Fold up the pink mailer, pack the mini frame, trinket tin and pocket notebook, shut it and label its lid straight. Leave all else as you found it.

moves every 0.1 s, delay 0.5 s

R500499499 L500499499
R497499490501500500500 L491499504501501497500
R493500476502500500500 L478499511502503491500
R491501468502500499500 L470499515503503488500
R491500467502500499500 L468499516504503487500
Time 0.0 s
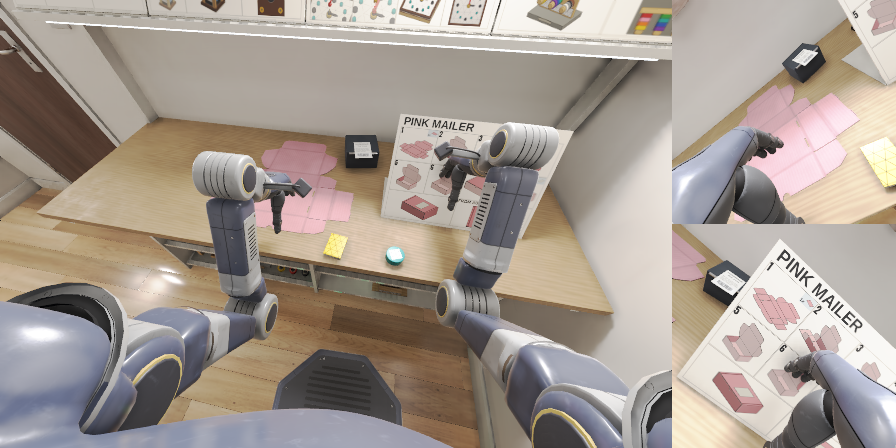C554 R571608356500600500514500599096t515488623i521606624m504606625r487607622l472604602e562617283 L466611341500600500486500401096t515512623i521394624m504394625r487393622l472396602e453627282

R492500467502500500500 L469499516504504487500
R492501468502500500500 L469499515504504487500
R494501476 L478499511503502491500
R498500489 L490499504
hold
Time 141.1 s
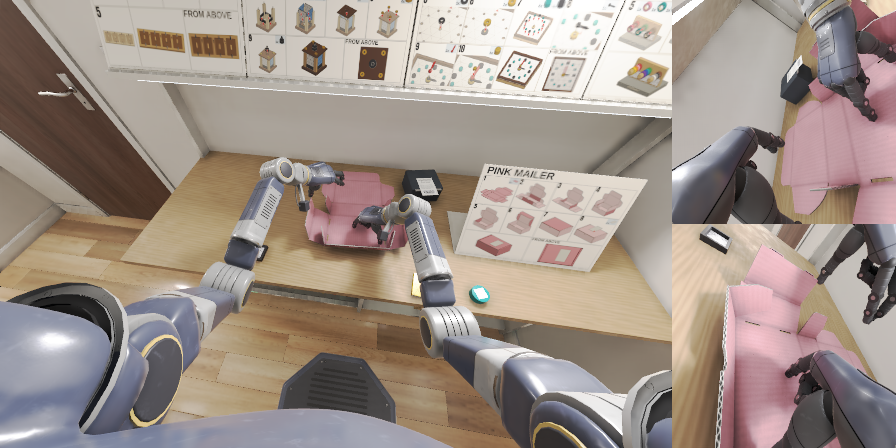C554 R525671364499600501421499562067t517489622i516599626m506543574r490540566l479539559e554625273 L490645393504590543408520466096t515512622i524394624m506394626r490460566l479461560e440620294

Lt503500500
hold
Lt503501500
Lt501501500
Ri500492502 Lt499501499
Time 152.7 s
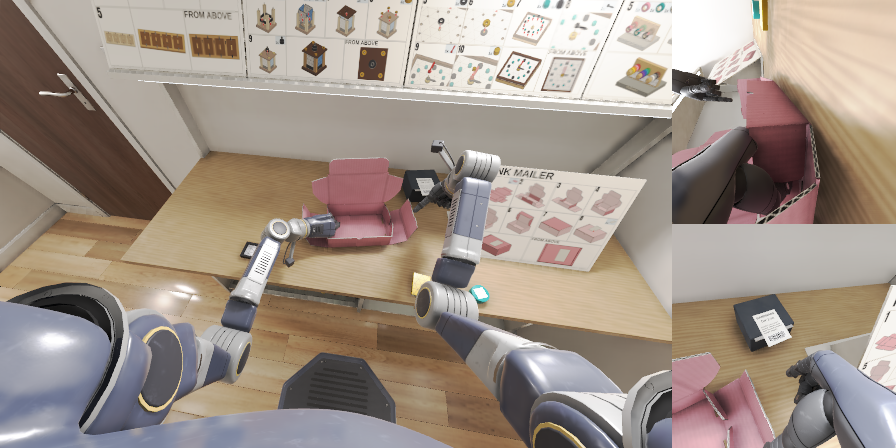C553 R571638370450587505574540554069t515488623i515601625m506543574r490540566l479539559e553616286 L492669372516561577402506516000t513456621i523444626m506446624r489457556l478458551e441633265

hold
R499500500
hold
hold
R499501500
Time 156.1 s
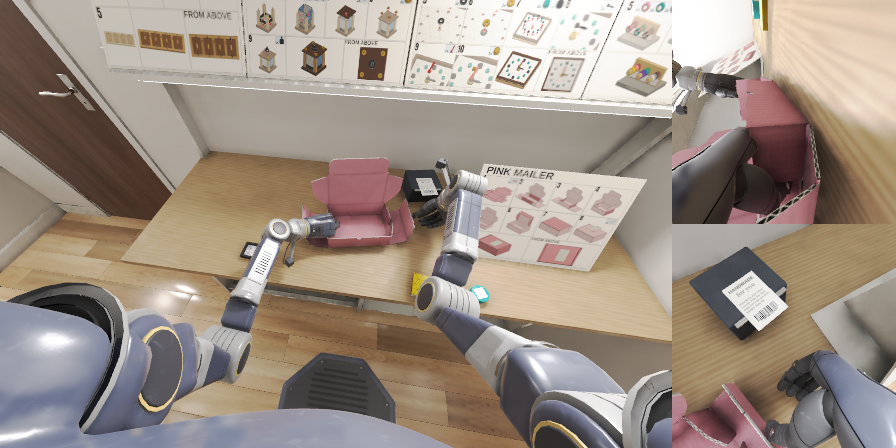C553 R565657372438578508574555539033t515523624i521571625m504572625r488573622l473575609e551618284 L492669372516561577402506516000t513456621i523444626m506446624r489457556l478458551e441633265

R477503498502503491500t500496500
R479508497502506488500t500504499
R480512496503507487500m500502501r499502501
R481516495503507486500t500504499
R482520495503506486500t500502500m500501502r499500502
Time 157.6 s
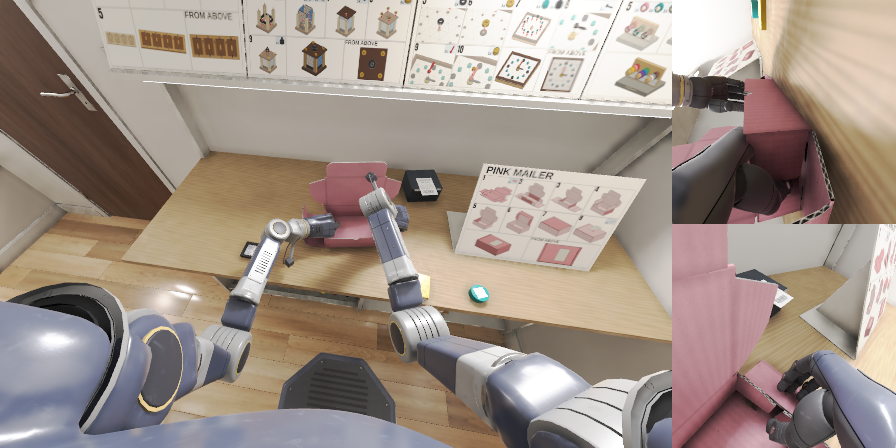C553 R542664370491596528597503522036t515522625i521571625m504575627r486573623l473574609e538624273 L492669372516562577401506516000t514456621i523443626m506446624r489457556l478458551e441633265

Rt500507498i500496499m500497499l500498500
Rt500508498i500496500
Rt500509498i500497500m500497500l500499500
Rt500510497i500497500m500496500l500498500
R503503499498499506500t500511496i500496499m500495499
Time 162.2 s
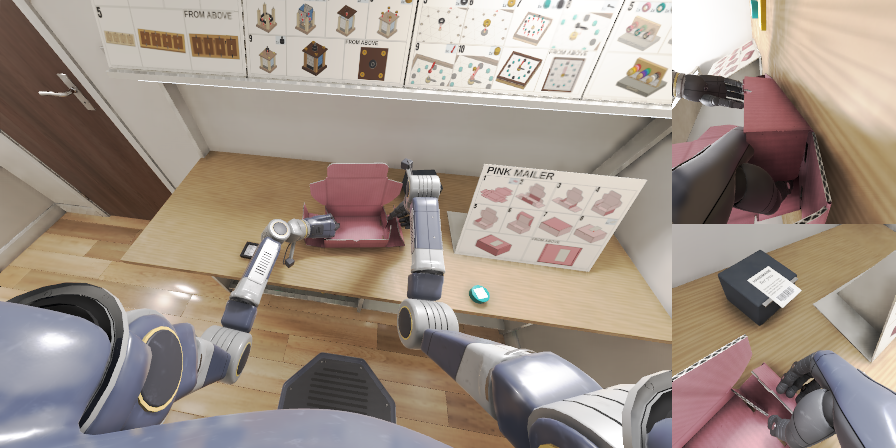C553 R551655370451585517585542532031t515525624i521569625m504573626r487570622l473572609e543622277 L492669372516562577401505516000t514456622i523443626m506446624r489457556l478458551e441633265

hold
hold
hold
Lt504466479i496524488
R501501499
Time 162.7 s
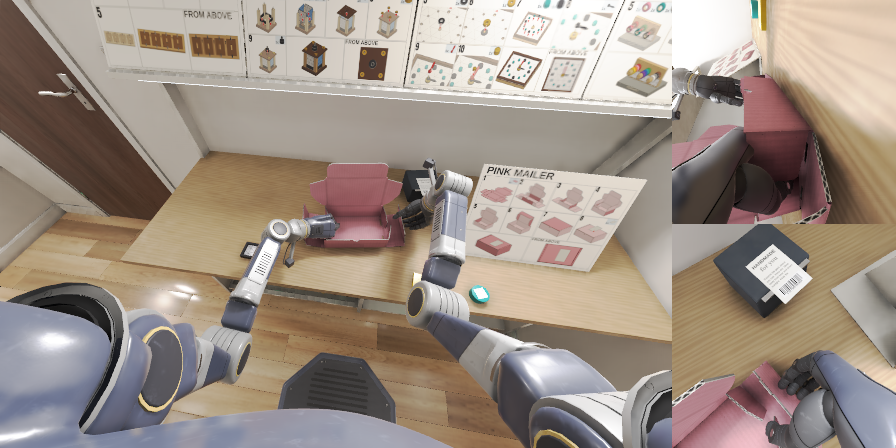C553 R554657371429570507567565536042t515519624i521576625m504576625r487576622l472578609e548618284 L491669372516562577401505516000t514456622i523443626m506446624r489457556l478458551e441633265

R502501499
hold
hold
hold
R502483500t500495500i500504500m500505500r500505500l500505500
R502467499501501498500t500496500m500504500r500504500l500504500
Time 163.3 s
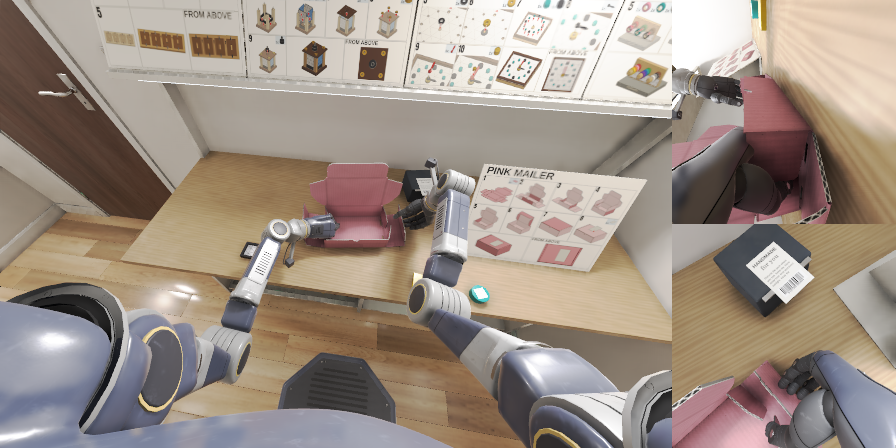C553 R554657371429570507567565536042t515519624i521576625m504576625r487576622l473578609e548618284 L492669372516562577401505516000t514456622i522443626m506446624r489457556l478458551e441633265

R491470498503507487500t500489500i500511500m500511500r500510500l500510500
R477482498504513477500t501496500i500503500m500503500r500503500l500503500
R468492497506517472500t501490500i500509500m500509500r500509500l500507499
R465500497507518470500t500497500i500503500m500503500r500503500l500502499
R466505498507517470500t500489500i500510500m500510500r500510500l500507498
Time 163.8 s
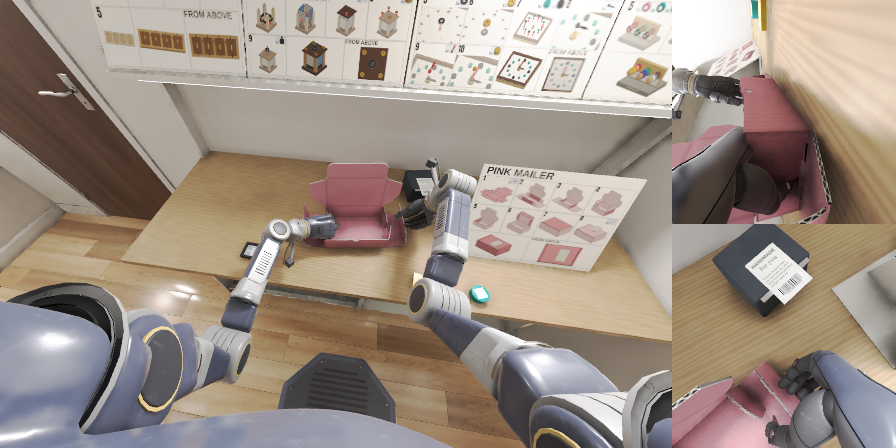C553 R555651371429570508568565536047t515516624i521578625m504578625r487579622l472581609e548617285 L492669372516562577401505516000t514456622i522443626m506446624r489457556l478458551e441633265

R469509499507515472500t500496500i500503500m500503500r500503500l500503499
R480517501505510482500t500490500i500510500m500510500r500510500l500510496
R491526501502505492500t500492500l500508496
R497528500r500506499
R497525499m500502500
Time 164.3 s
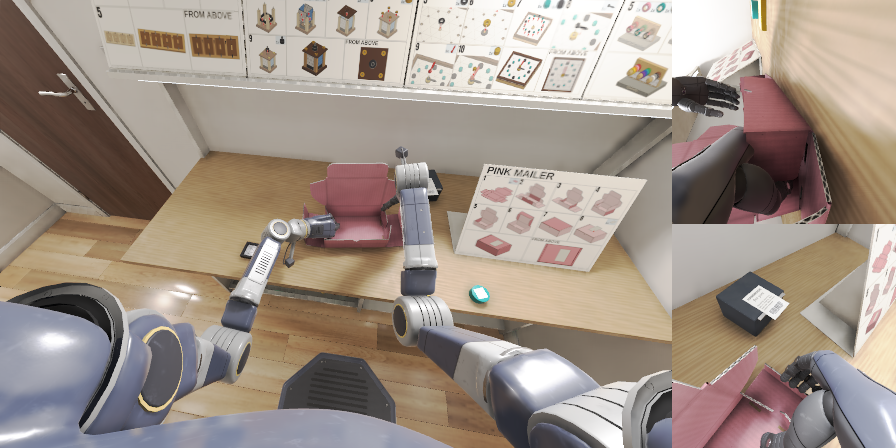C553 R543646371473592530596522517067t515506624i521588625m504588625r487589622l472589609e537621277 L492669372516562577401505516000t514456622i522443626m506446624r489457556l478458551e441633265

R493519498 Lt503467480
R489513498
R488507499l499502499
R488503501l499503499
R492501501
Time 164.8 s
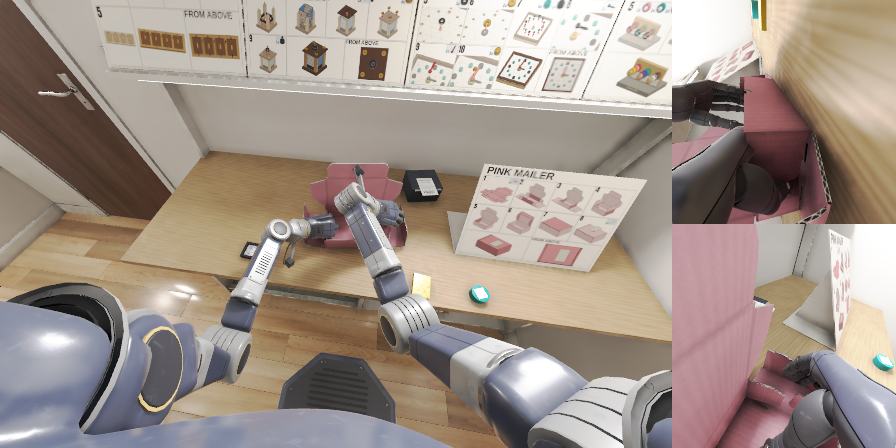C553 R536658371500593537600498504091t515493625i521600625m504600625r487600622l473597606e533620276 L492669372516562577401505516000t514456622i522443626m506446624r489457556l478458551e441633265

R497500500l499504498
hold
hold
hold
hold
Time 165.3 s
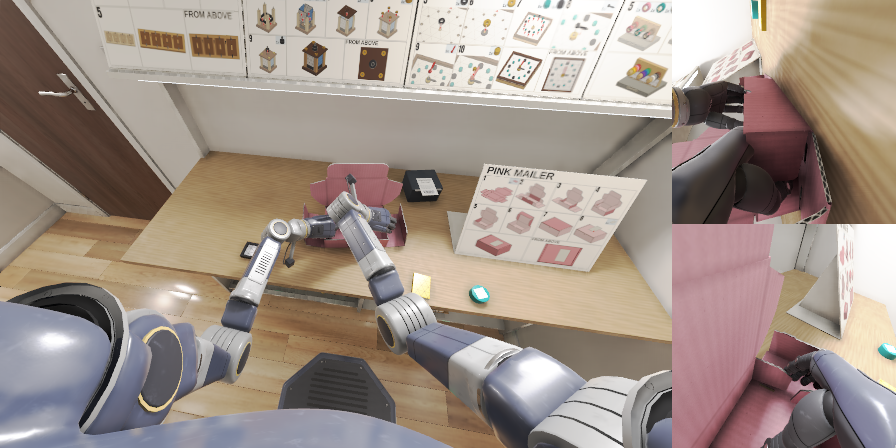C553 R530663371500593537600499505092t515493625i521600625m504600625r487600621l473599605e531619277 L492670372516563576401505516000t514456622i522443626m506446624r489457556l478458551e441633265

Rl500499500
R501499499l500499501
Rl500498501
hold
Rl500499500
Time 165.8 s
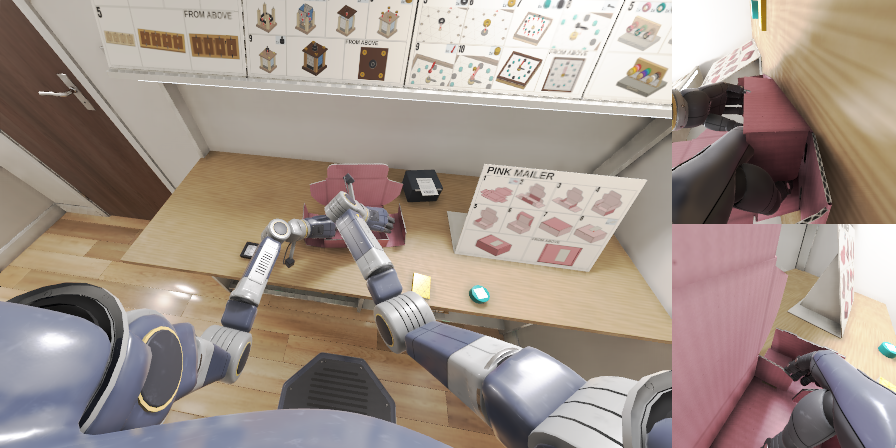C553 R530663371499593537600499505092t515493625i521600625m504600625r487600621l472602604e531619277 L492670372516563576401505516000t514456622i522443626m506446624r489457556l478458551e441633265

hold
R501493500t500502500i500498500m500499500r500499500l500504498
R502481500501499501500t500510502i500494501m500497500l500500501
R504473500500499503500t500522503i500489502m500493501r500498500l500501500
R507471500499499504500t501535500i500482502m500489500
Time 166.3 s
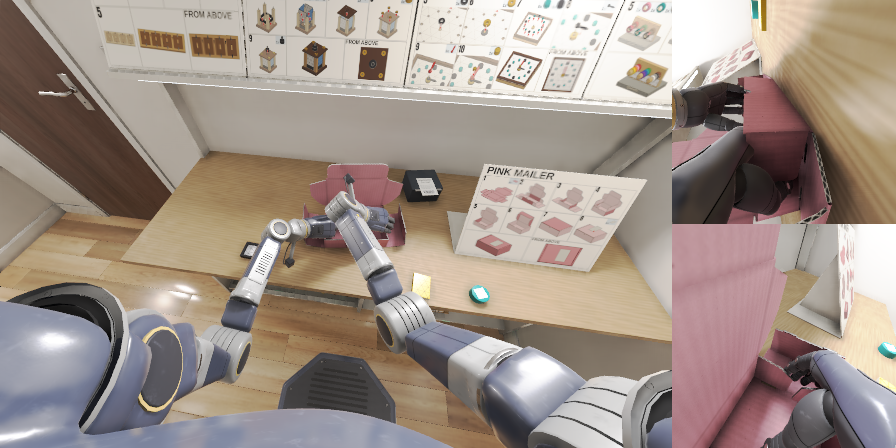C553 R530662371499593537600499505092t515493625i521600625m504600625r487600621l472600605e531619277 L492670372516563576401505516000t514456622i522443626m506446624r489457556l478458551e441633265

R516472502499497507500t501531498i500484501m500491500r500494500l500498501
R531476504498495511500t500481497i500508498m500499500r500496500
R542485505496493514500t499478498i500511498m500498500r500494500l500491504
R546497506496492515500t499483498i500507498r500494500
R545511506496493515500t500502499i500492499m500494500r500490500l500491503
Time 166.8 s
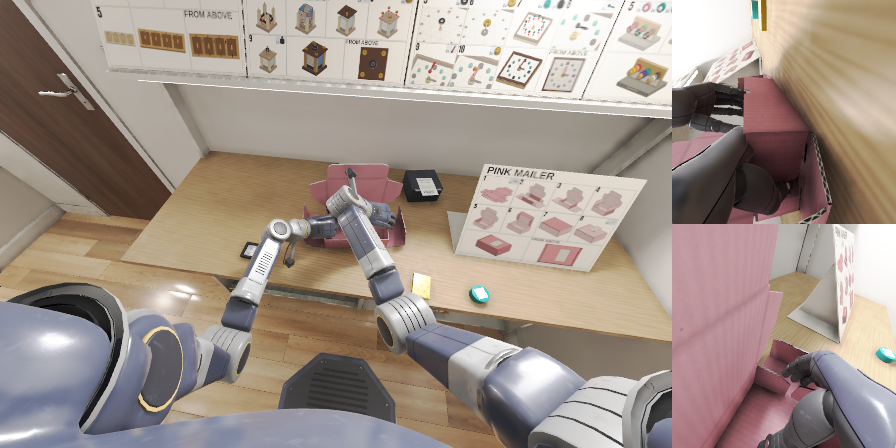C553 R531654371496593537600502506069t515509627i521591627m504595626r487599621l472601604e532619277 L492670372516563576401505516000t514456622i522443626m506446624r489457556l478458551e441633265

R541522506496494514500
R530521504497496510500t500503500i500495500l500496501 Lt502467480i497523489m498518489
R514510502499498504500l500497500
R502502500
Rl500499500
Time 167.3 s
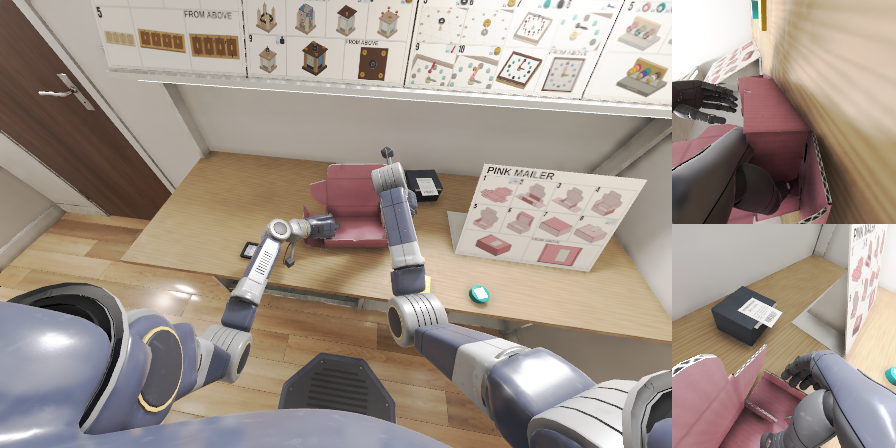C553 R549646373470591530595526516067t515507624i521590626m504587625r487590621l472593608e541620279 L492670372516563576401505516000t514456622i522443626m506446624r489457556l478458551e441633265

hold
hold
R496512500
R491525500
R490527500
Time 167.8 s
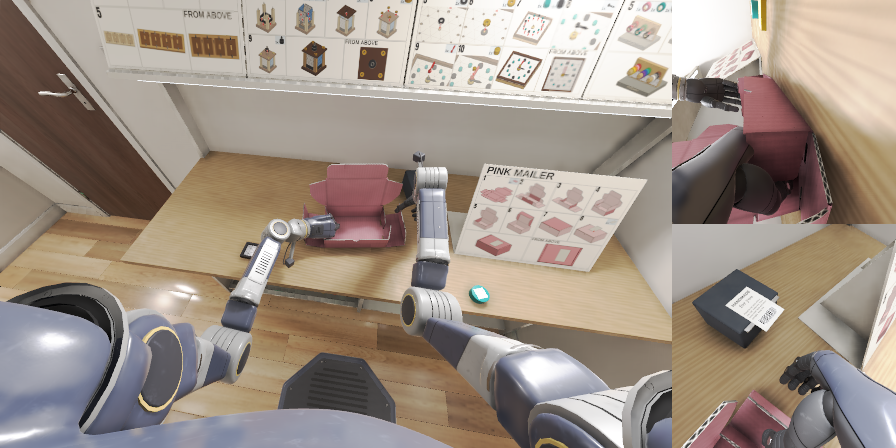C553 R558653375458587524590538520058t515510625i521583625m504584626r487584621l473586609e544620281 L492670372516563576401505516000t514456622i523443626m507446624r489457556l478458551e441633265

R491523501
R491517501500500501500
R490509500500500502500t500504500i500496500m500496500r500496500l500496500
R492503500500500502500t501510499i500495500m500497499
R495499500500499502500t501523497i500488499m500493499r500494500l500494500
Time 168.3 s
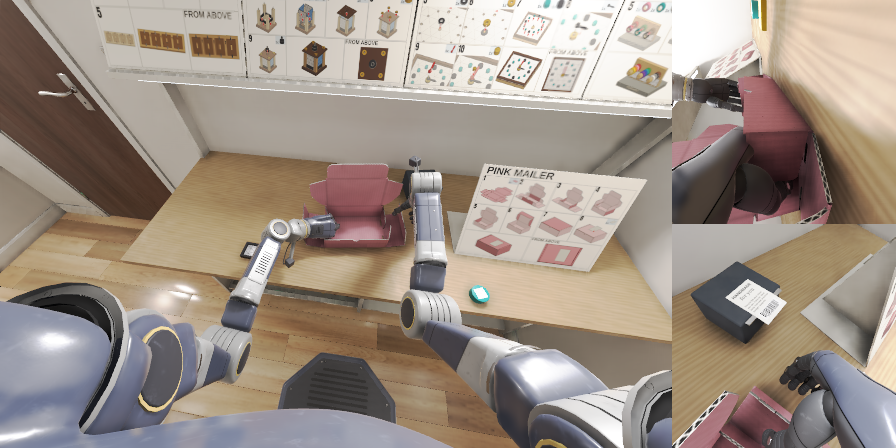C553 R555661375458588524591537520058t515510624i521583625m504584626r487584621l473586609e544621279 L492670372516563576401505516000t514456622i523443626m507446624r489457556l478458551e441633265

R495496500500500500500t501518497i500490499m500495499
R495494499t499493501i500497500m500499500r500500501l500501500
R494492498500497506500t499485502r500502500l500502500
R495491498499495513500t499486502i500500501m500502501r500503500l500502500
R495490496498494516500t500489500i500504500m500506500r500507500l500505500
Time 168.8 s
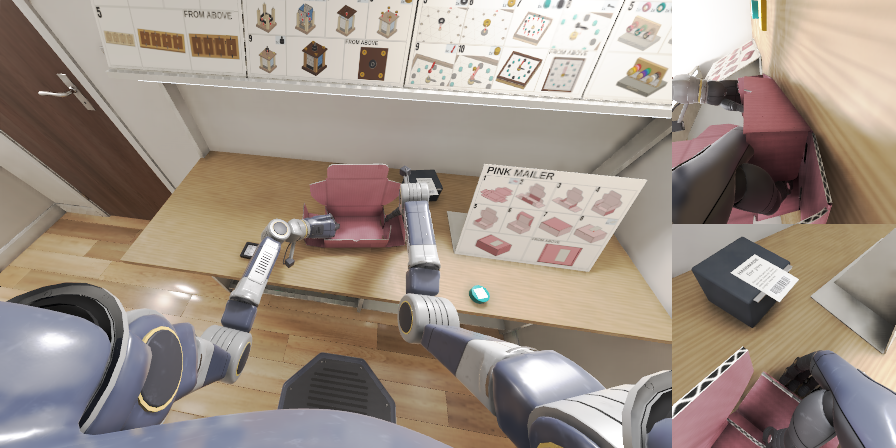C553 R551666375456587524590539520048t516518624i521582625m504581625r487580621l473582609e543621279 L492670372516563576401505516000t514456622i523443626m507446624r489457556l478458551e441633265

R493489495498494516500t500494500i500501500m500504500r500504500l500504500
R494488495499495515500t500488500i500508500m500511500r500510500l500509499
R494487495499496514500t500496500i500503500m500503500r500504500l500504500
R491487495499497511500t500490500i499510499m500509500r500510500l500505498
R489488496499498506500t500495500i499506499m500504500r500505500l500504498
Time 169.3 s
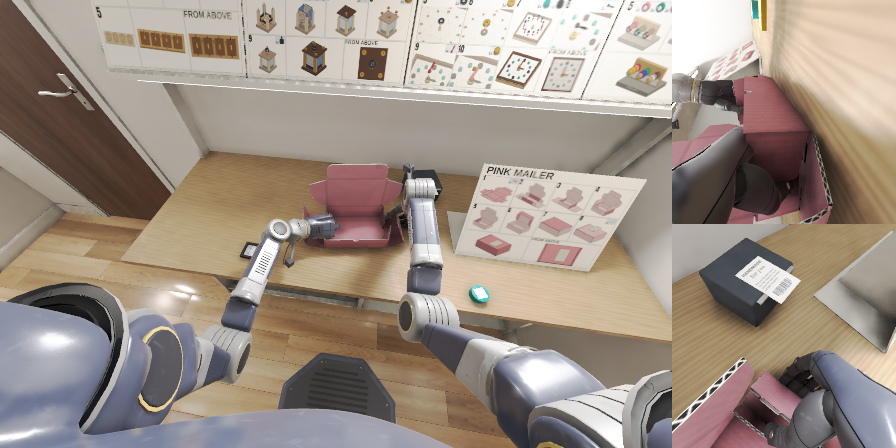C553 R550661375446581522584549523052t515515625i521583626m504581626r487580622l473582609e543620280 L492670372516563576401505516000t514456622i523443626m507446624r489457556l478458551e441633265

R486492495500499500500
R484496495500501496500t500504500i500499501m500500499r500496500l499496501
R487501495500502493500t500511500i500497501r500489500l499495501
R493506496501503492500t500508500m500499500r500494500l499498500
R497506498501502494500t500503501i500493501m500498501r500499500l499507498
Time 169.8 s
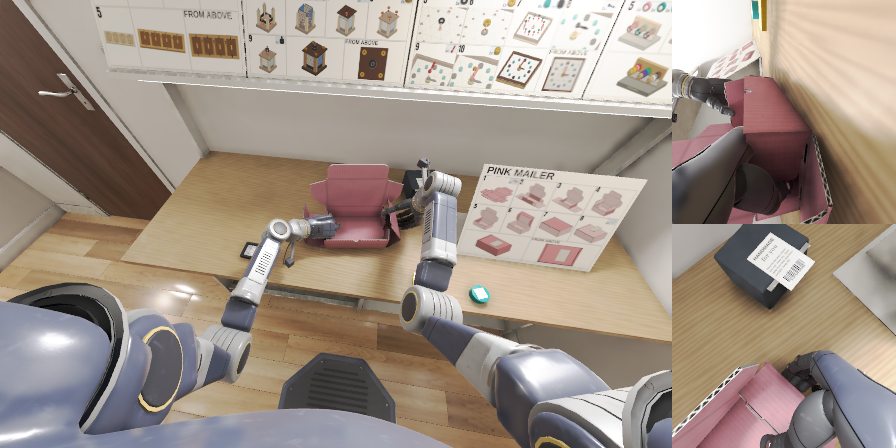C553 R544653371426566515567569528080t515500625i521598625m504594626r487594622l473591609e544619281 L492670372516563576401505516000t514456622i523443626m507446624r489457556l478458551e441633265

Rt500502501r500502500
Rt500506500i500492501m500495500r500499500l499504499
Rt500508500
Rt500509499i500492500
Li496522489m498519488
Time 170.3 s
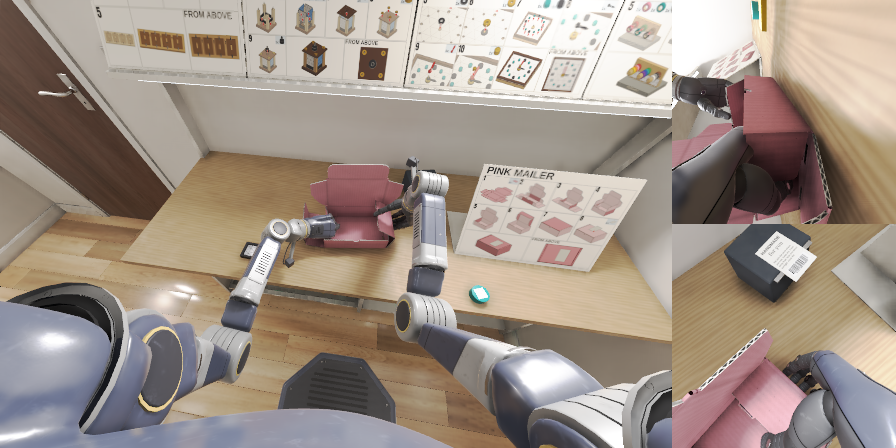C553 R539654370434573518575561526073t515507625i521597625m504595625r487588622l473584611e541622277 L492670372516563576402506516000t514456622i523443626m507446624r489457556l478458551e441633265

Rt500508499i500491500m500495500r500499500l500498500
Rt500507499i500489500m500493500r500499500l500495500
Rt500509499i500488500r500498500 Li495521490
R501498498500499503500t500506500i500493501m500497500r500499500l500499500
R506494494499498508500t500502500i500500501m500501500r500501500 Li494520491m499518489
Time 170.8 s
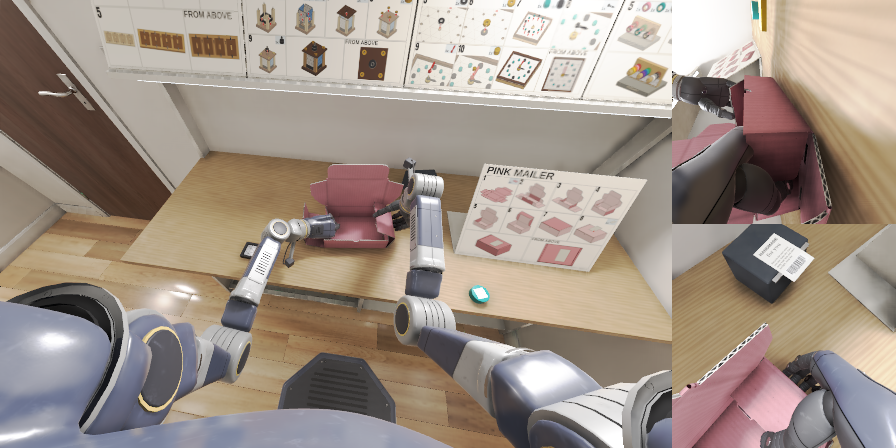C553 R539655370435574519576560526064t515513625i521593625m504591625r487588622l472590609e541622277 L492670372516563576402506516000t514456622i523443626m507446624r489457556l478458551e441633265

R513491493499498511500t499500500i500502500m500502500r500502500l501501501 Lt500466479i493518492
R523492496500498508500t499498500i500502500m500503500r500503500l500504500 Lt506464478i491521489
R530496499500498504500t500499500i500500499m500501500r500501500l500502500
R531499501500498502500i500499500l500502500
R529502502500497501500t500503500i500493500m501500500r500493500l500495500 Lt506466479i495523489
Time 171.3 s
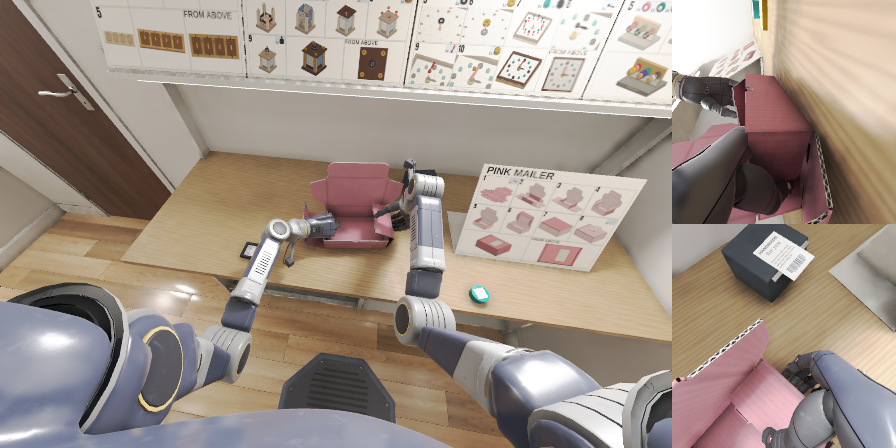C553 R540654369432571517573563526063t516512625i521592625m504589625r487586622l472585609e542622277 L492669372516561577401506516000t515457622i528444626m506448624r489457556l478458551e441633265

R525505502500495500500i500486501m500501500r500488500l500490500
R518505502500495499500t500503500i500487500
R508503500t500503500i500490500
R502500500
Rt499500500i500499500m500499500r500503500l500504500
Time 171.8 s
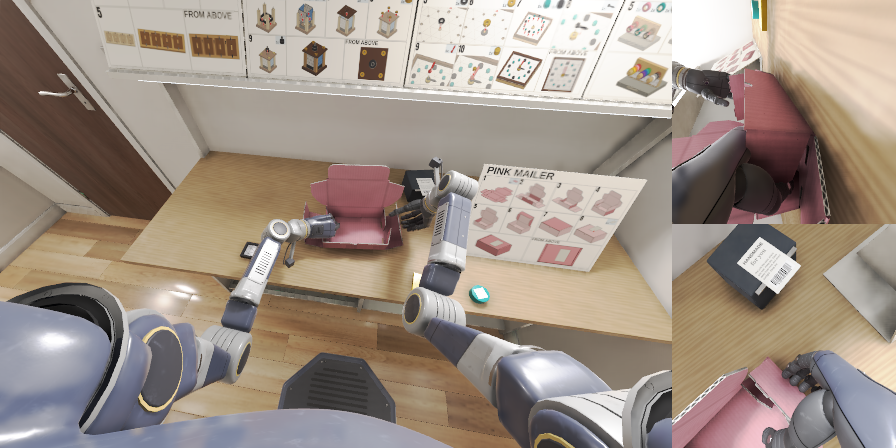C553 R553651368424564514565571529065t515512625i521593625m504591625r487588622l473588610e548620281 L492670372516562576401505516000t515457622i523444626m506447624r489457556l478458551e441633265

Rt500513498i500493499m500494500r500502500l500503500
Rt500502500i500499500r500499500l500499500
Rt500499500m500488500
R499500500t500497500i500502500m500492500 Lt505466479i495522489m499518488
Rt501515497i500492499m500498500
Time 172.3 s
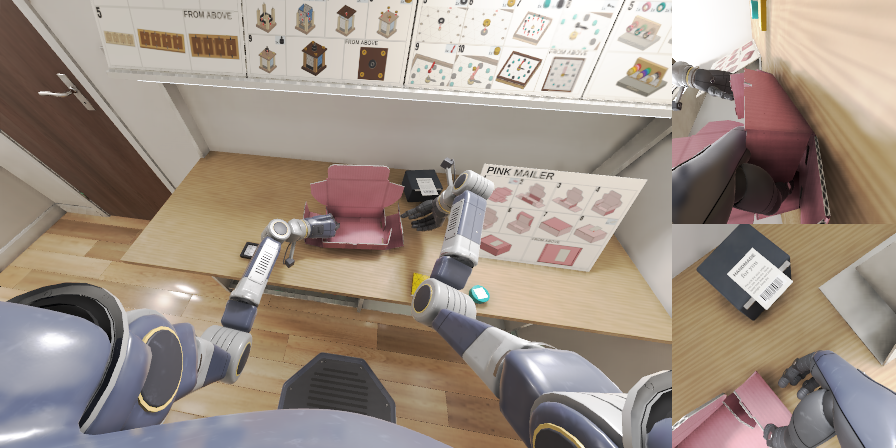C553 R559653368424564510564570532053t515516625i521577625m504592625r487577622l473579610e551618283 L492669372516562577401505516000t515457622i524444626m506447624r489457556l478458551e441633265

Rt500499500i500501500m500499500
Rm500495500
hold
R499500499t500498500i500499500m500498499r500498500 Lt504466480i495522490
R500505495500500502500t500502500i500499500l500498500
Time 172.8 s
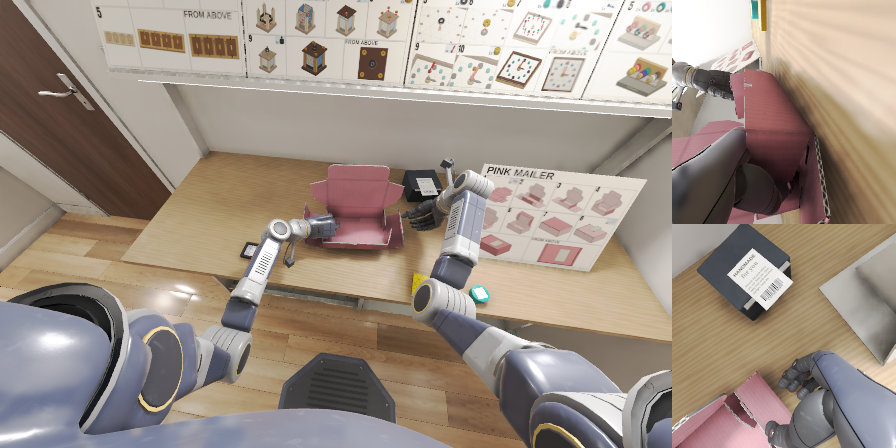C553 R559653368424564510564570532038t515523624i521573625m504580626r487577622l473579610e551618283 L492669372516562577401505516000t515457622i524444626m506447624r489457556l478458551e441633265

R501512491499500504500t501510499i500495500m500498500r500496500l500496500
R502516489499500505500t500502500i500497500m500496500
R502516488499500505500
R497512492500500505500t500507499i500496500 Li495521490
R490507497500500504500t500499500i500500501
